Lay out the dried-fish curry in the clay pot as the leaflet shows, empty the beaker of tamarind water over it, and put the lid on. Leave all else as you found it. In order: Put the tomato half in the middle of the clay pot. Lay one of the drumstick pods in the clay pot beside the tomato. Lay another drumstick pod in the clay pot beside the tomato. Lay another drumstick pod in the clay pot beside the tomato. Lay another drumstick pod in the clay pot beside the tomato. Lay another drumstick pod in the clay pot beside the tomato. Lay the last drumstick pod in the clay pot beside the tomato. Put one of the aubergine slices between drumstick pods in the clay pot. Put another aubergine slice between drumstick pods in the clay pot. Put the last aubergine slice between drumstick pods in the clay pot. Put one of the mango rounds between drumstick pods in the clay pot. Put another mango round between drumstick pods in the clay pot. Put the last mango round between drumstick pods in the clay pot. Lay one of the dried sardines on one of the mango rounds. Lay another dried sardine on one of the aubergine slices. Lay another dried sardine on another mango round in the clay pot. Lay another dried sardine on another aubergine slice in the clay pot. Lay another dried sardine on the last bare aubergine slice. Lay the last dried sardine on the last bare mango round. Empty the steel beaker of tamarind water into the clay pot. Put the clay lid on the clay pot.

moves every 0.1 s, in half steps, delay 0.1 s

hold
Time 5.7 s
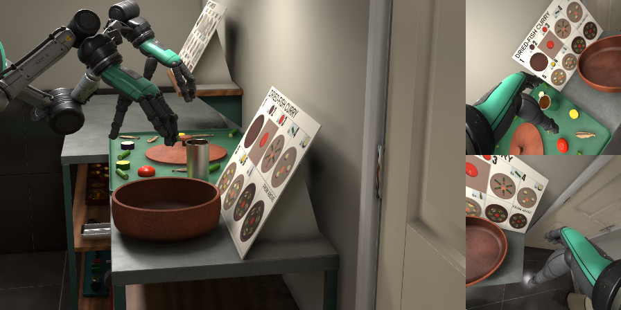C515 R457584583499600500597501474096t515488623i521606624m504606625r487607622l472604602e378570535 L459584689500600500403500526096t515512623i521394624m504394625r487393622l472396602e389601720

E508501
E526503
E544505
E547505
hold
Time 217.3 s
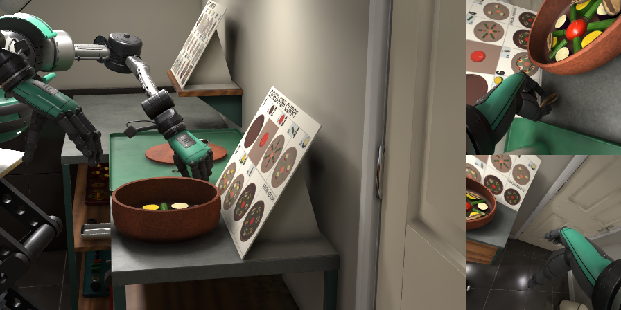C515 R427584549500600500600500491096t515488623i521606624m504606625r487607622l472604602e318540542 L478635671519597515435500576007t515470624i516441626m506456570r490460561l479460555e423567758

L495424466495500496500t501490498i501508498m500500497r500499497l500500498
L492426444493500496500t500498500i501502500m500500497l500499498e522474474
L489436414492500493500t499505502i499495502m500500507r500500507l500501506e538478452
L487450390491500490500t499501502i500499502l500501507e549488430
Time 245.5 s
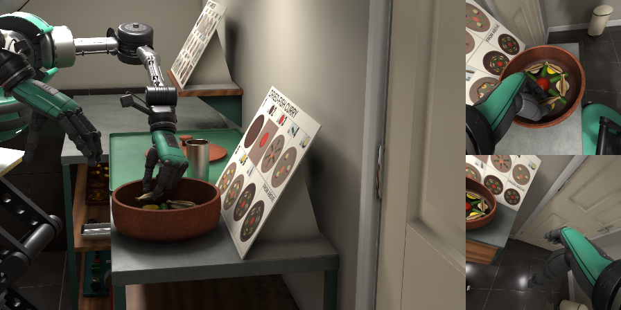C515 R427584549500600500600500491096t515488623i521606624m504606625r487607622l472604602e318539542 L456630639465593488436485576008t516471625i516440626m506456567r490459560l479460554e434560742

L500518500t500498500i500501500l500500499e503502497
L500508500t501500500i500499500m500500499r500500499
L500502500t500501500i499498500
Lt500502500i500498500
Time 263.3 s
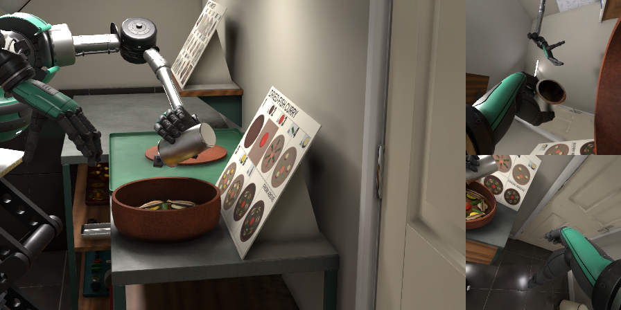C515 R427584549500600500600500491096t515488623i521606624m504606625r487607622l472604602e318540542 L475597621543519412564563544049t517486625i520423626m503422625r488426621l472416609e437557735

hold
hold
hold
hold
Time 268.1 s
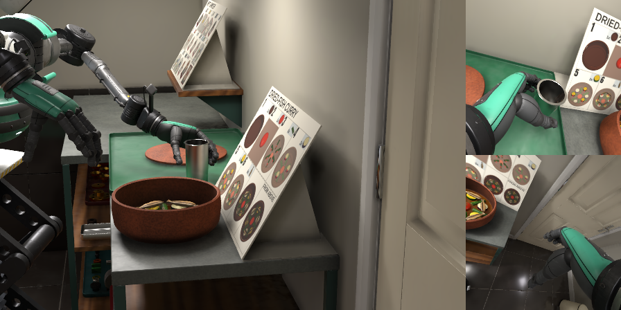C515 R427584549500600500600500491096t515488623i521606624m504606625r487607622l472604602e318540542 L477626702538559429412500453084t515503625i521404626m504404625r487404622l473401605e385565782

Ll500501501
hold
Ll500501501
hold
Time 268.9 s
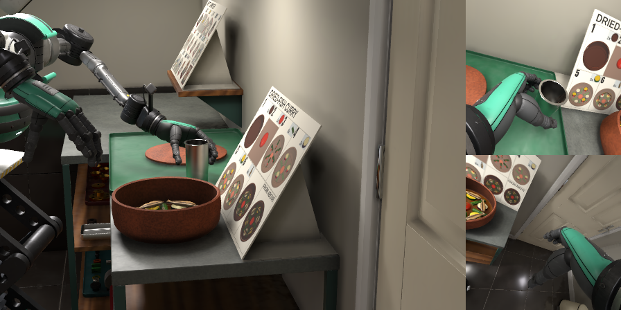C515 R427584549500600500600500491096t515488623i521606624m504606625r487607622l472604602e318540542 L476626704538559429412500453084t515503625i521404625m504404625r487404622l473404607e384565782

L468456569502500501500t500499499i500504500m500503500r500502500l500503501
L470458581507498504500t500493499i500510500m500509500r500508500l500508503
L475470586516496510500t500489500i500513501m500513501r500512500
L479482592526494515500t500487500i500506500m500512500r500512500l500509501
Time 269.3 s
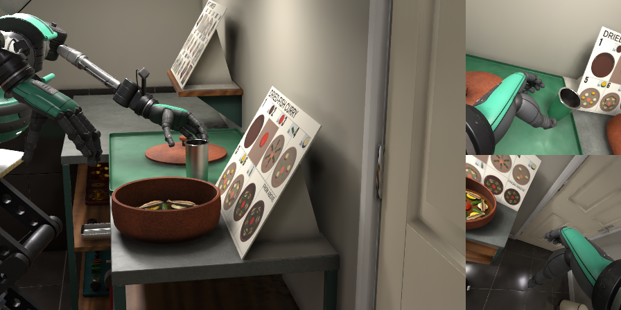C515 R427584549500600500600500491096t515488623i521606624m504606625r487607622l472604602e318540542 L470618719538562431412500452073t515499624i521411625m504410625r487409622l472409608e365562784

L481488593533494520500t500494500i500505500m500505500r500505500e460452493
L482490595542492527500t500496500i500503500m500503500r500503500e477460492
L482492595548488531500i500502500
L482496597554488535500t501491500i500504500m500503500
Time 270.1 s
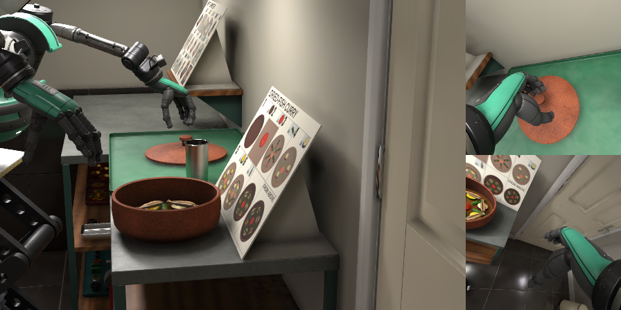C515 R427584549500600500600500491096t515488623i521606624m504606625r487607622l472604602e318540542 L461615760511598485421500439052t515487624i521420625m504420625r487418622l472416609e357550782

L492498561523494518500
L497500535514496509500
hold
L499500502502500501500
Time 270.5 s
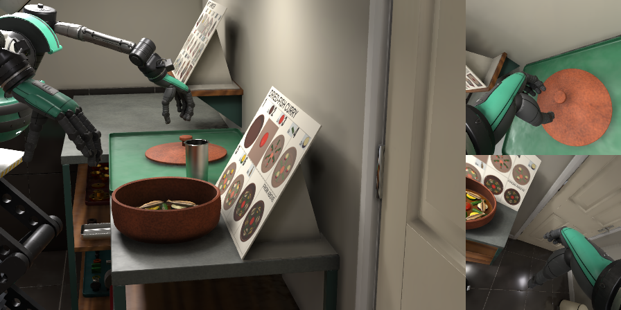C515 R427584549500600500600500491096t515488623i521606624m504606625r487607622l472604602e318540542 L459615772500600500424500436053t515487624i521419625m504419625r487418622l472416609e360550783

hold
hold
L511512493
L523526487
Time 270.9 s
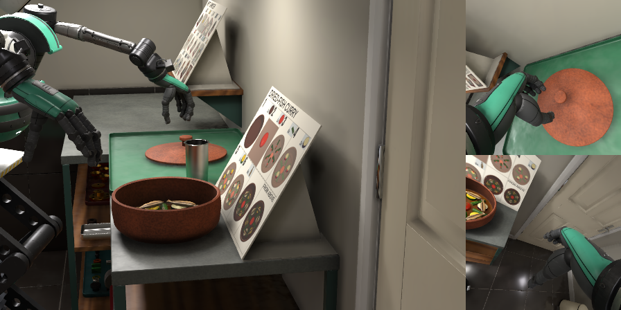C515 R427584549500600500600500491096t515488623i521606624m504606625r487607622l472604602e318540542 L459615772500600500423500436053t515487624i521419625m504419625r487418622l472416609e360550783

L530540481
L529546484
L517546489
L508540496t500497500i500503500m500503500r500503500l500504500
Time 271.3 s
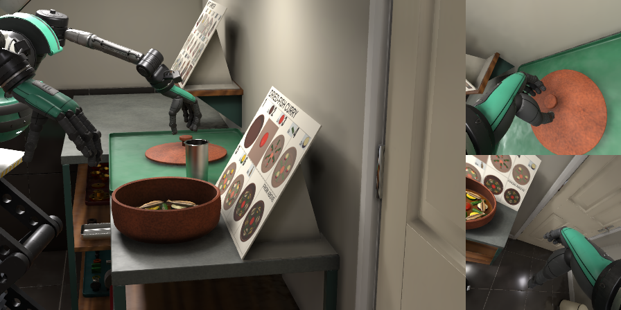C515 R427584549500600500600500491096t515488623i521606624m504606625r487607622l472604602e318540542 L465624768500600500423500436053t515487624i521419625m504419625r487418622l472416609e368554783

L501532498t500495500i500505500m500505500r500505500l500507500
L500522500i500505500m500505500r500505500l500507500
L500512500t500496500i500505500m500505500r500505500l500506500
Lt500496500i500505500m500505500r500505500l500506500
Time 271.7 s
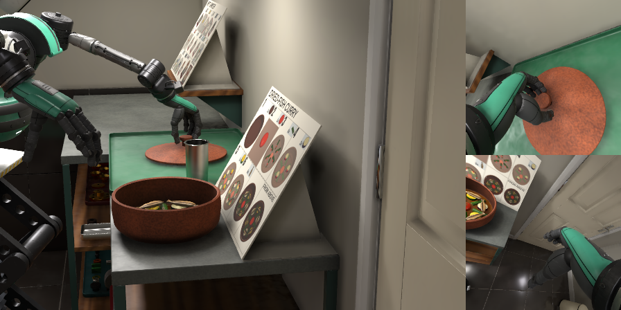C515 R427584549500600500600500491096t515488623i521606624m504606625r487607622l472604602e318540542 L465630768500600500423500436044t515483624i521424625m504424625r487423622l472423609e371556783

Lt500496500i500505500m500505500r500505500l500506500
Lt500496500i500505500m500505500r500505500l500506500
Lt499496500i500505500m500505500r500505500l500505500
Lt499496500i500501500m499500500r500505500l500505500
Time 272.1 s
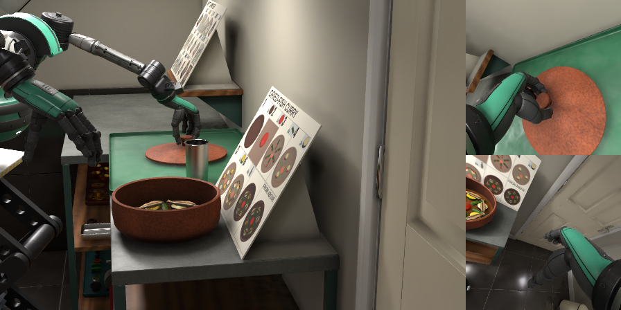C515 R427584549500600500600500491096t515488623i521606624m504606625r487607622l472604602e318540542 L466630768500600500423500436033t515478624i521430626m504430626r487430622l472432609e371556783

Lt500495500m500499500r500506500l500505500
Lt501494499i500505499m500503499r500505500l500502500
Lt501484496i500512497m500507498
Lt502473491i500518495m500510497
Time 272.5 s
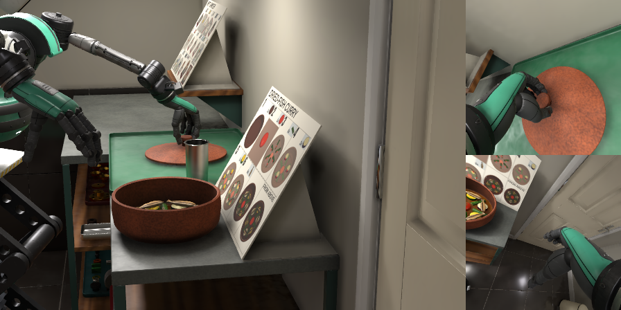C515 R427584549500600500600500491096t515488623i521606624m504606625r487607622l472604602e318540542 L465630768500600500423500436029t515475624i521431626m504430626r487436622l472435609e371556783

Lt503471490i499518495m500510497
Lt503471490i499519495m501510497r500502500l500502500
Li499519494m501510497r500503500
Li499519494m501510497l501502500
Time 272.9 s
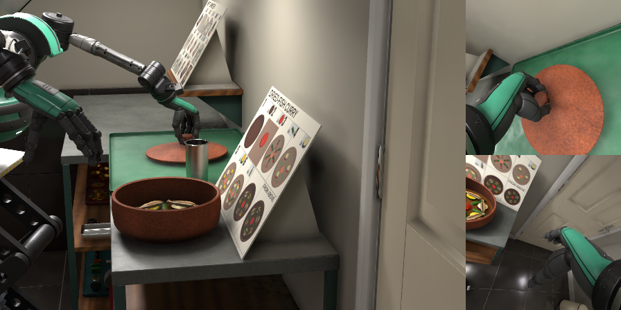C515 R427584550500600500600500491096t515488623i521606624m504606625r487607622l472604602e318540542 L465631768500600500423500436020t515469623i522434625m504434625r487438622l472436609e371556783

hold
L499490497
hold
hold
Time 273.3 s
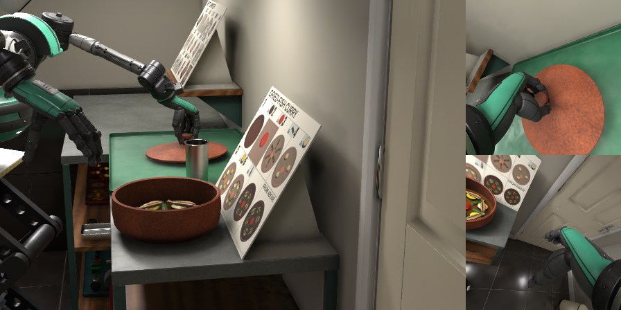C515 R427584550500600500600500491096t515488623i521606624m504606625r487607622l472604602e318540542 L465630768500600500423500436020t515469623i522436625m504434625r487440622l473437609e371556783

L500494500
hold
hold
L498484499
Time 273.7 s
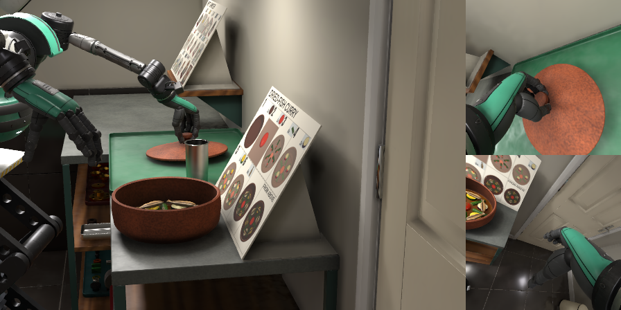C515 R427584550500600500600500491096t515488623i521606624m504606625r487607622l472604602e318540542 L465630768500600500423500436019t516469623i522437625m504434625r487440622l473438609e371556783

L498472499
L501456498
L499442496
L499426491500502500500
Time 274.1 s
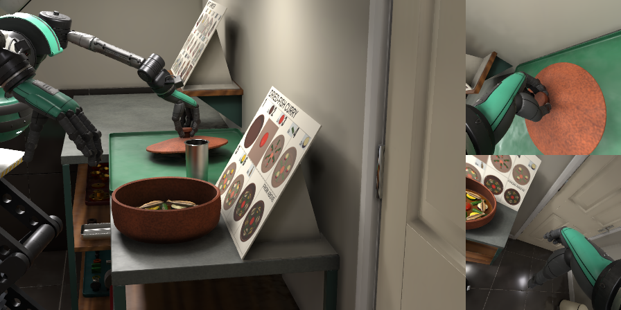C515 R427584550500600500600500491096t515488623i521606624m504606625r487607622l472604602e318540542 L465624768500600500423500436018t516468623i522438625m504434625r487439622l473438609e370555783

L499416485500504500500
L500408470500506500500e498504499
L500404451500508500500i498515495m501510496r500501499
L499408428500510500500
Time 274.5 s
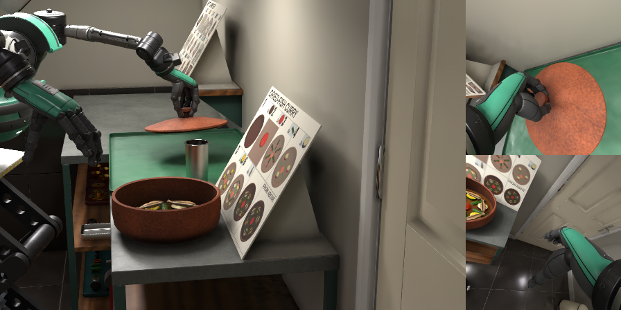C515 R427584550500600500600500491096t515488623i521606624m504606625r487607622l472604602e318540542 L465608763500600500422500438017t516468623i522438625m504434625r487439622l473438609e367554783

L499420409500512500500
L498436394500512500500
L498450387500512500500
L498462383500512500500
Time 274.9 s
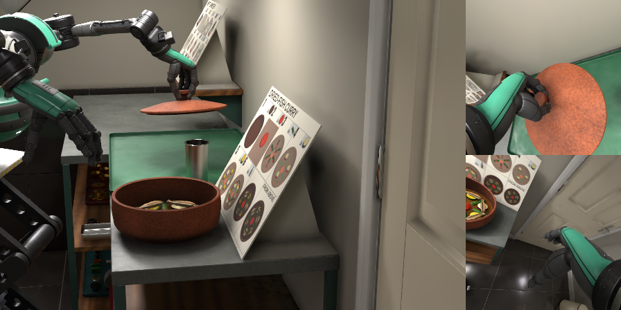C515 R427584550500600500600500491096t515488623i521606624m504606625r487607622l472604602e318539542 L465593745500600500417500444017t516467623i521438625m504434625r487440621l473438609e375557783

L498468381500512500500
L499474379500514500500
L497480379500514500500
L497486379500514500500e609522442
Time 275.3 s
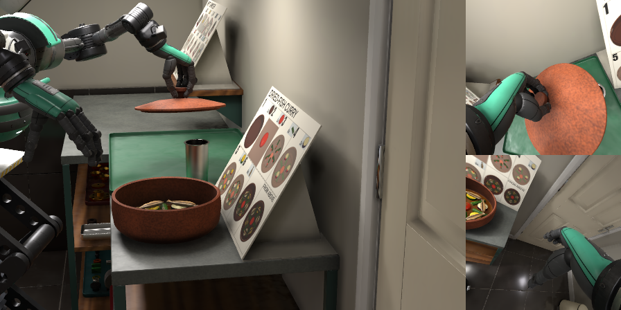C515 R427584550500600500600500491096t515488623i521606624m504606625r487607622l472604602e318539542 L465588721500600500412500452016t516467623i521438625m504435625r487440621l473438609e395563779

L497490379500514500500t501478492i499514495r501501500e602506436
L497496379500514500500e593484432
L497500379500514500500e583466429
L497506379500514500500e574456426
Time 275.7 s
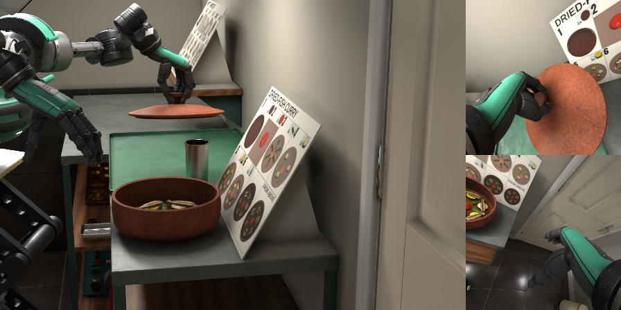C515 R427584550500600500600500491096t515488623i521606624m504606625r487607622l472604602e318540542 L464588696500600500408500460016t516467623i522438624m504435625r488440621l473438609e416565766

L496510380500514500500e564448425
L496516382500512500500e556442418
L498518383498512499500e547438412
L498522383498512499500e542452409
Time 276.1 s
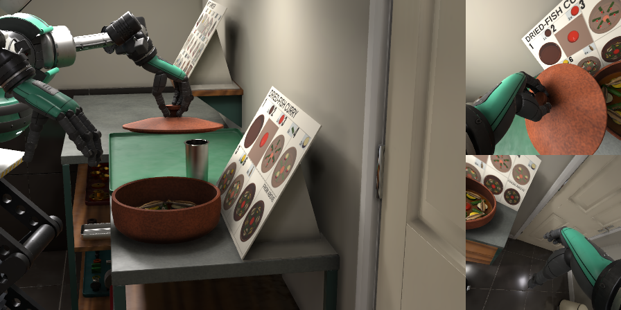C515 R427584549500600500600500491096t515488623i521606624m504606625r487607622l472604602e318540542 L464591671500600501405500469016t516467623i522438624m504435625r488440621l473438609e430555750

L498526383498512499500e539478403
L498530383498512499500e535498398
L497532385498510499500e529510398
L496532389498510499500e520516397
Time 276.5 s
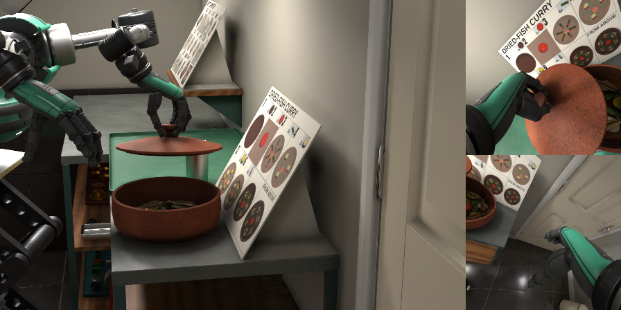C515 R427584549500600500600500491096t515488623i521606624m504606625r487607622l472604602e318540542 L464597648500600501403500477016t516467623i522438624m504435625r488440622l473438609e438549730

L495532397498508499500e513516407
L497526415498506499500t501479492m500510496r500502499e506514422
L499520436498504499500e502512446
L499510466e500510468
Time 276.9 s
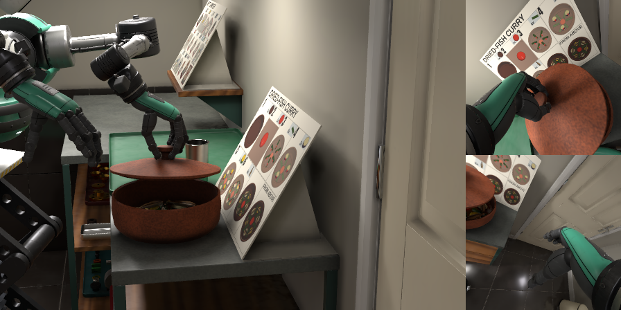C515 R427584549500600500600500491096t515488623i521606624m504606625r487607622l472604602e318540542 L464604628500600501402500482016t516467623i522438624m504435625r488440621l473438609e441552710

L499502489498502499500e500502494
hold
hold
hold
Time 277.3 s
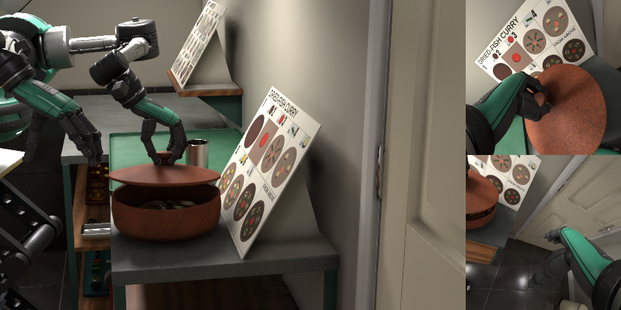C515 R427584549500600500600500491096t515488623i521606624m504606625r487607622l472604602e318540542 L464605625500600500401500483016t516467623i522438624m504435625r488440621l473438609e441553706

hold
L500494500
hold
L501500498504500499500
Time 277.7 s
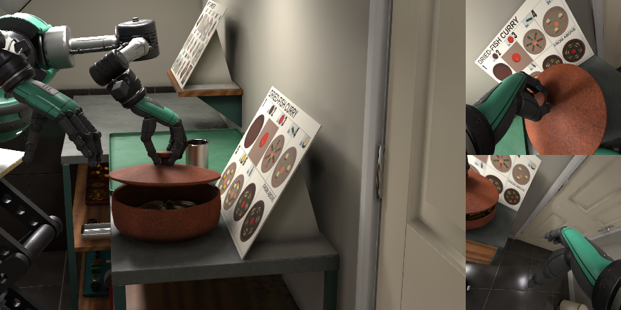C515 R427584549500600500600500491096t515488623i521606624m504606625r487607622l472604602e318540542 L464605625500600500401500483016t516467623i522438624m504435625r488440621l473438609e441553706

L499512496516500497500
L500524494523500495500
L500530494520500496500t500479492r500502499
L499530496513500498500
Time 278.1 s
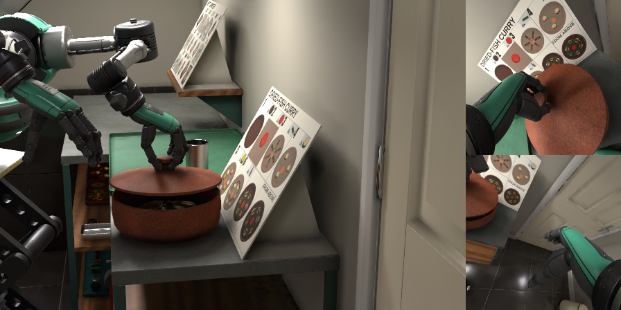C515 R427584549500600500600500491096t515488623i521606624m504606625r487607622l472604602e318540542 L464609625502599511402504483016t516467623i522438624m504435625r488440621l473438609e440553701

L498526499507500498500
L499516502
L499504502
hold
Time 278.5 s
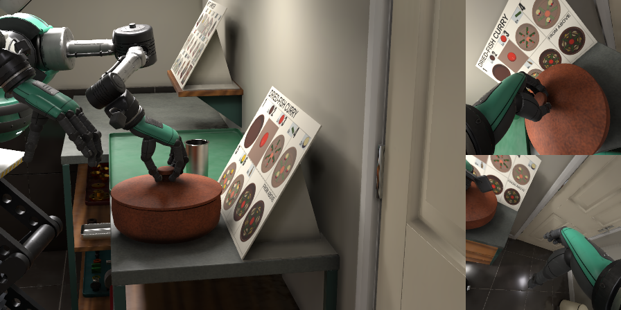C515 R427584549500600500600500491096t515488623i521606624m504606625r487607622l472604602e318540542 L464615625503599515402505483016t516467623i522439624m504435625r487441621l473438609e440556697

hold
hold
hold
hold
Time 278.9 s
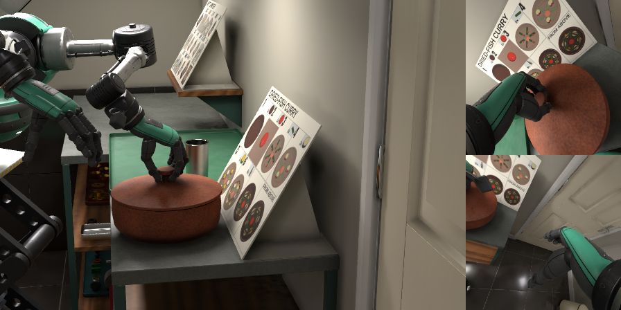C515 R427584549500600500600500491096t515488623i521606624m504606625r487607622l472604602e318540542 L464615625503599515402505483016t516467623i522439624m504435625r487441621l473438609e440556698

Lt499480493r501502499
L499498502
L499500502
hold
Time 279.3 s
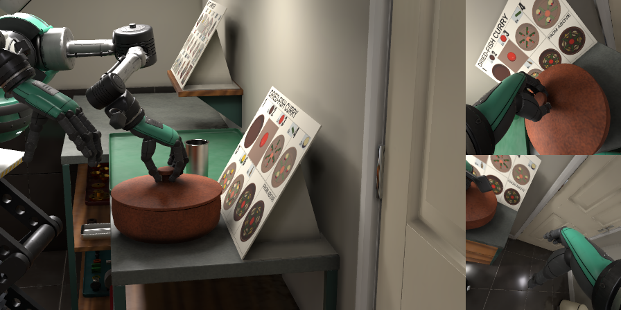C515 R427584549500600500600500491096t515488623i521606624m504606625r487607622l472604602e318540542 L464615625503599515402505483016t516467623i522439624m504435625r488440621l473438609e440556698

L498496499t500477492i498515496m501512496r500504499l500502500
hold
hold
L498498499
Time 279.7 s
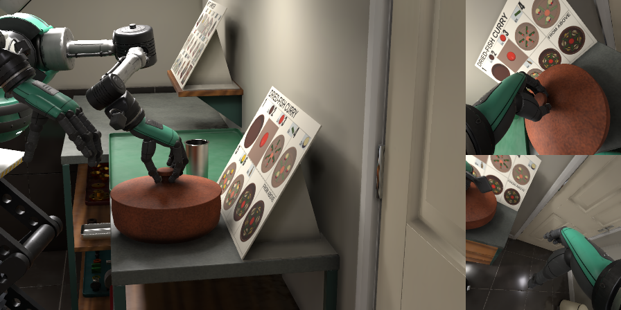C515 R427584549500600500600500491096t515488623i521606624m504606625r487607622l472604602e318540542 L464615625503599515402505483016t515468623i521439625m504436625r487441621l473439609e440556698

L496498501
L496500501
L496500501
hold
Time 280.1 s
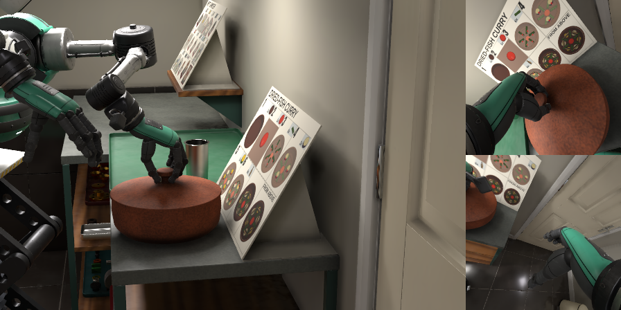C515 R427584549500600500600500491096t515488623i521606624m504606625r487607622l472604602e318540542 L464615625503599515402505483016t515468623i521439625m504435625r487441621l473439609e440556698

hold
hold
hold
hold
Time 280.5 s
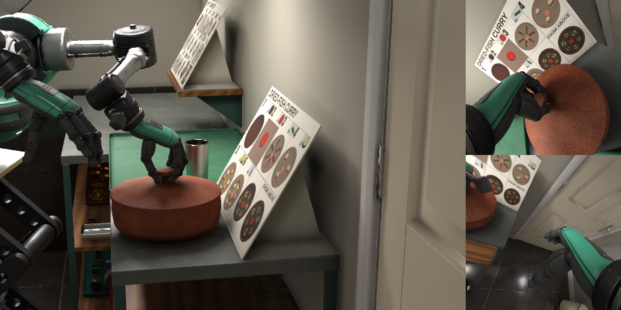C515 R427584549500600500600500491096t515488623i521606624m504606625r487607622l472604602e318540542 L464615625503599515402505483016t515468623i521439625m504435626r487441621l473439609e440556698

L496504501t500488497i500507498m500506498r501502499
Lt500501500i500501500m500501500r500501500
Li500499500m500499500r500499500l500499500
Lt500502500i499499500m500499500r500498500l500498500
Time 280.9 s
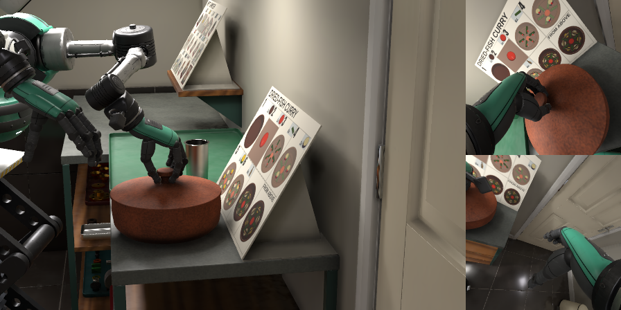C515 R427584549500600500600500491096t515488623i521606624m504606625r487607622l472604602e318540542 L464615625503599515402505483018t515469623i521438625m504434626r487440622l473439609e440556698

Lt500502500i499498500m500498499r500498500l500497500
Lt500503500i499498500m500498499r500497500l500496500
Lt500511501i500489500m500492499r500489500l500487500
Lt500520501i500482499m500488499r500482499l499483501
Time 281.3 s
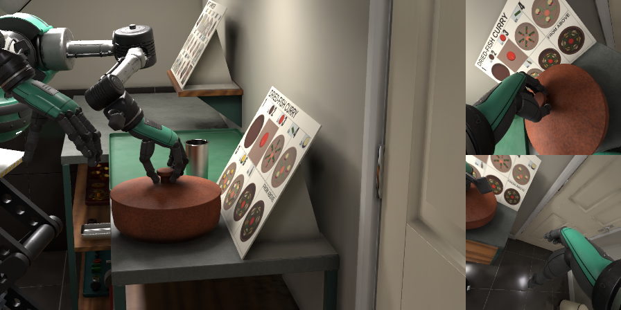C515 R427584549500600500600500491096t515488623i521606624m504606625r487607622l472604602e318540542 L463615625503599515402505483022t515470623i521435625m504431625r487437622l473435609e440556698

Lt500526501i500477499m500484500r501478499l500483500
Lt501524500i500489500m500491500r501487500
Lt501517499i500498501r500496500l500495500
Lm500501500r500501500
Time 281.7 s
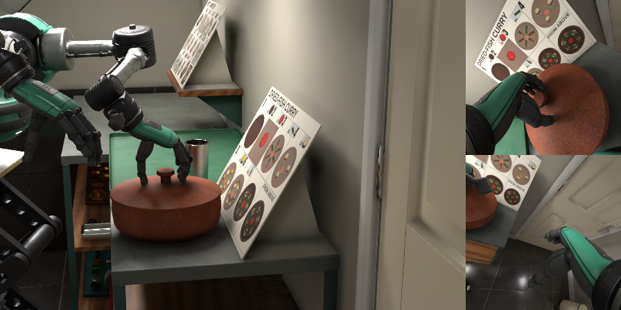C515 R427584549500600500600500491096t515488623i521606624m504606625r487607622l472604602e318540542 L463616625503599515402505483067t515497624i521414625m504416625r488415621l473416609e440556698

Lt501502499r500501500l500499500
Lt500498500
Lt500495500
Lt500493501
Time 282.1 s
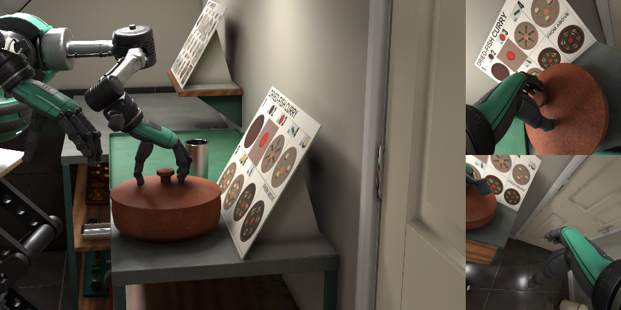C515 R427584549500600500600500491096t515488623i521606624m504606625r487607622l472604602e318540542 L463616625503599515402505483069t515501623i521417626m504417625r488416621l472415609e440556697

Lt500492501
Lt500492501
Lt500492500
Lt500492500
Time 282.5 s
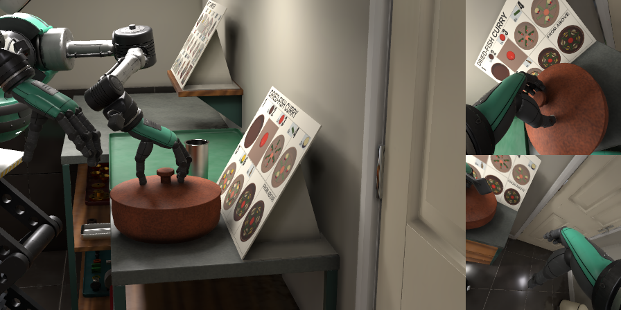C515 R427584549500600500600500491096t515488623i521606624m504606625r487607622l472604602e318540542 L463616625503599515402505483063t515495624i521417626m504417625r488416621l472415609e440556697

hold
Lt501494501
hold
hold
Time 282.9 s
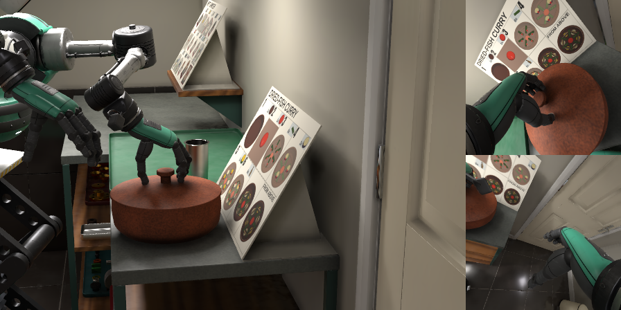C515 R427584549500600500600500491096t515488623i521606624m504606625r487607622l472604602e318540542 L463615625502599515402505483059t514491624i521417626m504417625r488416621l472415609e440556697

L502496501
L502486501
L501470504t501498500e499480504
L494454511t500502500e499470515
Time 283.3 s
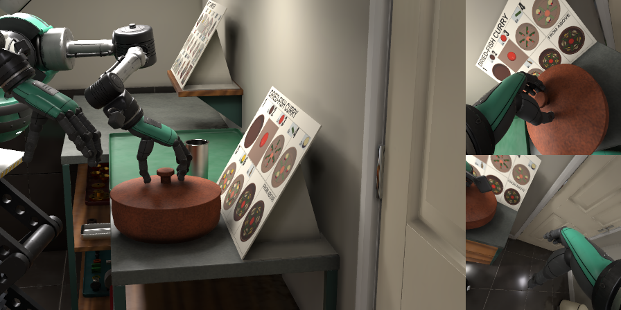C515 R427584549500600500600500491096t515488623i521606624m504606625r487607622l472604602e318540542 L463614625502599515402505483055t515487625i521417626m504417625r488416621l472415609e440556698

L485444526e500464525
L474442546e498448544
L464438568e490424560
L455434584e479408575
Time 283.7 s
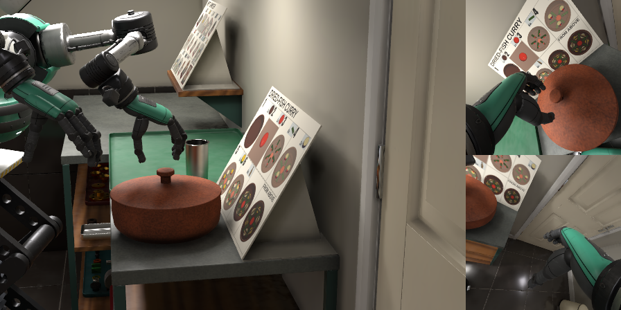C515 R427584549500600500600500491096t515488623i521606624m504606625r487607622l472604602e318540542 L458601633503599515402506483057t515489625i521417626m504417625r488416621l472415609e439544706

L449430593e463396583
L446430596e453404588
L451436587503498503500e448418579
L462448569e455442565
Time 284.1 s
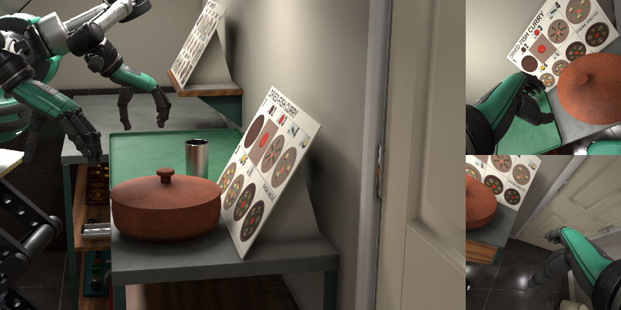C515 R427584549500600501600500491096t515488623i521606624m504606625r487607622l472604602e318540542 L449589649504599514402506484057t515489625i521417626m504417625r488416621l472415609e433529719

L476468545
L489486520
hold
hold
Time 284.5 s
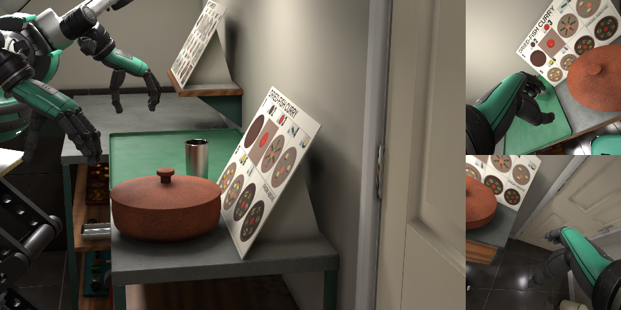C515 R427584550500600500600500491096t515488623i521606624m504606625r487607622l472604602e318540542 L445583657503599515402505483057t515489625i521417626m504417625r488416621l472415609e427522729

L500498500
hold
hold
hold
